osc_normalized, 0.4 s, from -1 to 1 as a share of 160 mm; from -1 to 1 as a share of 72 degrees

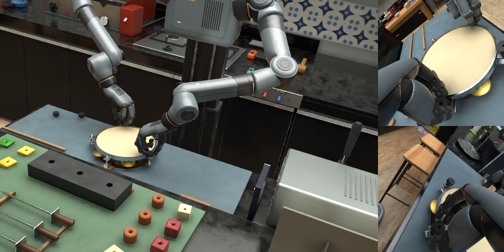R 363 -181 80, 0 0 -100, 16 99 0, 31, tips 17 23 123, 26 70 125, 6 71 125, -13 40 65. L 512 -2 78, 0 2 -100, -11 99 2, 17, tips 18 -29 123, 25 -62 124, 6 -64 124, -13 -40 59. Base. Camera 1590 373 815, -85 -20 -48, -30 94 14

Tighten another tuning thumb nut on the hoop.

[0.001, -0.003, 0.005, 0.004, -0.002, 0.555, 0.36, 0.000, 0.000, 0.000, 0.000, 0.000, 0.000, 0.000, 0.000, 0.000, 0.001, 0.002, 0.006, -0.008, 0.011, 0.005, -0.004, 0.005, -0.555, 0.95, 0.000, 0.000, 0.000, 0.000, 0.000, 0.000, 0.000, 0.000, 0.000, 0.000, -0.003, -0.006, 0.000, 0.000, -0.001]
